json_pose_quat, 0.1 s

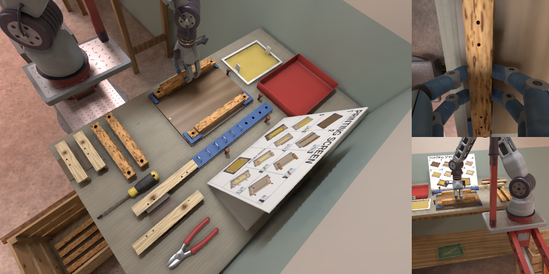R 590 347 879, 0 0 -100, 100 0 0, 23, tips 18 -20 145, 18 19 145, -18 19 145, -18 -20 145. Base. Camera 1036 -15 1505, -27 35 -90, 65 75 10
{"arm": {"position": [0.590, 0.347, 0.879], "rotation": [0.002, -0.706, -0.708, -0.001], "gripper": 0.023, "thumb": [0.018, -0.020, 0.145], "index": [0.018, 0.019, 0.145], "middle": [-0.018, 0.019, 0.145], "ring": [-0.018, -0.020, 0.145]}, "base": [0.000, 0.000, 0.000]}

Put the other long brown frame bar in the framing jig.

{"arm": {"position": [0.590, 0.345, 0.872], "gripper": 0.008, "thumb": [0.018, 0.010, 0.130], "index": [0.018, -0.023, 0.118], "middle": [-0.018, -0.024, 0.118], "ring": [-0.018, 0.023, 0.118]}}
